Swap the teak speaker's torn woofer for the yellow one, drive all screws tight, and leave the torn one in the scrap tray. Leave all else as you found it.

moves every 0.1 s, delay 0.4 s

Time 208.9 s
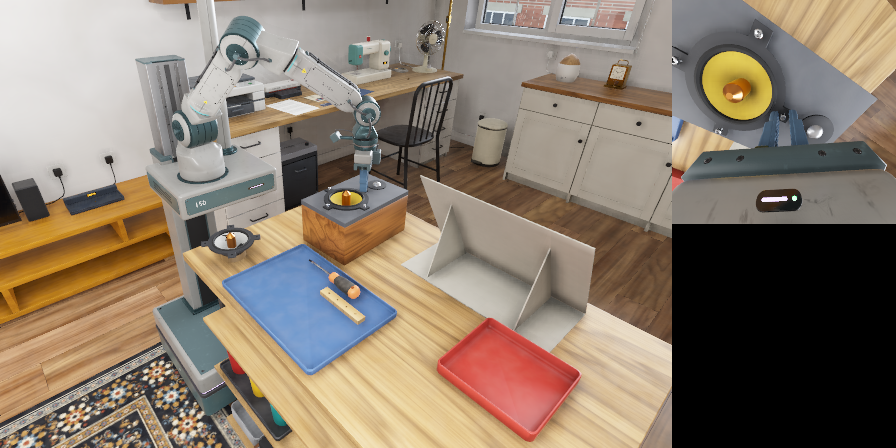C532 R524645528500600499499501600014e441544520

R498501498500445500500
R499501499500445500500
R499501500500446500500
R499501499500446500500e514523491
R499501498500445500500
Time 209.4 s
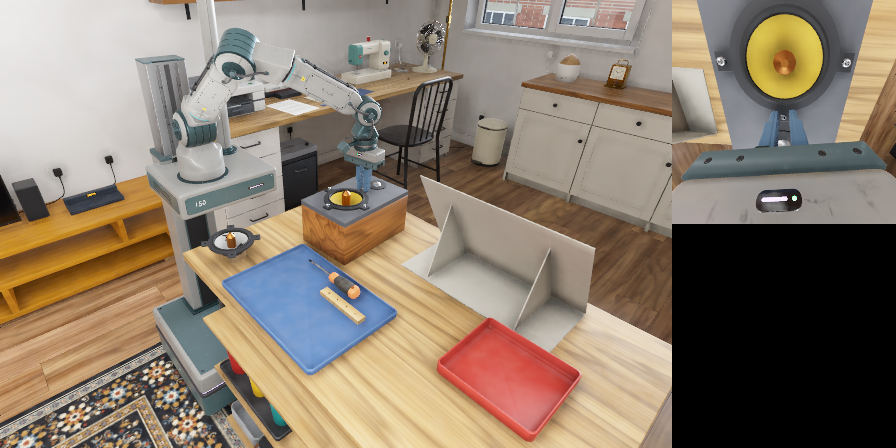C532 R524645528501600499413501550014e439550511

R499501498500445500500
R499501499500445500500
R498501499500449500500e516522496
R498501498500469500500
R499501499501489500500
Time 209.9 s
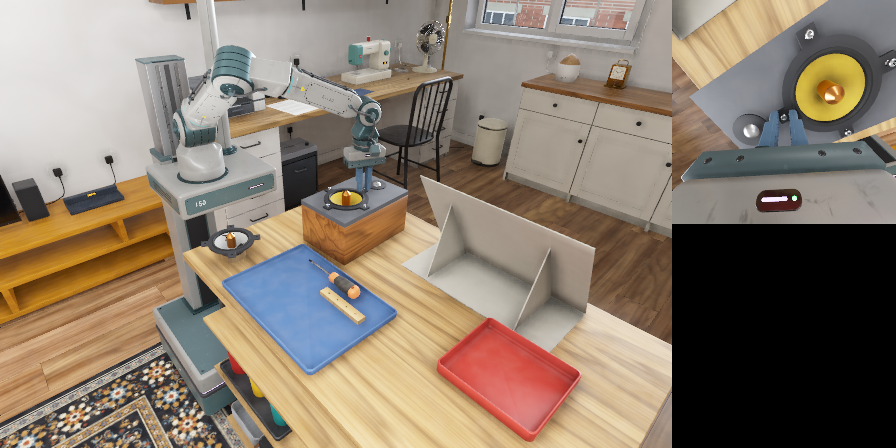C532 R525645529501600500413501450014e439558503

hold
hold
hold
hold
R498501499500524500493
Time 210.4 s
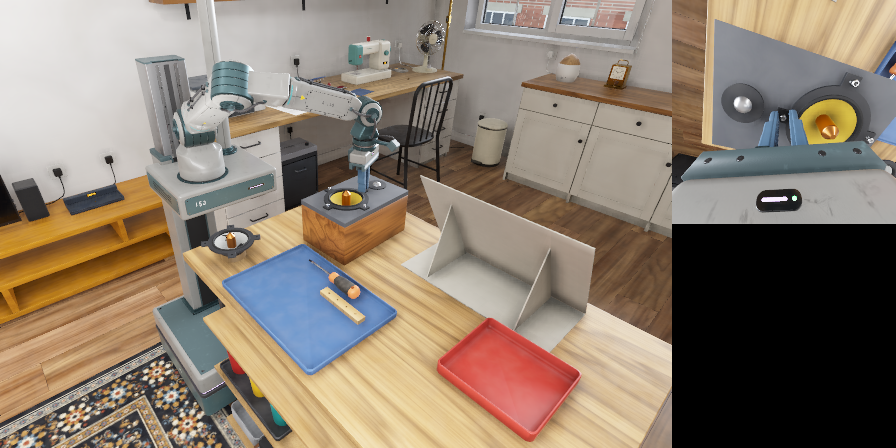C532 R524645529501600501457501410014e438563499

R498501499500547500500
R499500499500554500500
R499500500500554500500e518493522
R499500500500555500497
R499501500500555500505
R499501500500555500500
